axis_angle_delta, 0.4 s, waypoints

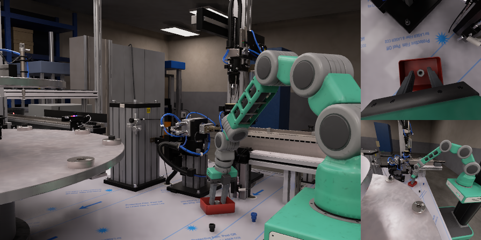R 561 -320 737, 20 -13 -97, -54 -84 0, 40. Camera -23 734 1169, 59 -80 -9, -81 -59 1

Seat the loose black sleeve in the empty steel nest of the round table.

position: -0.2 0.4 2.7
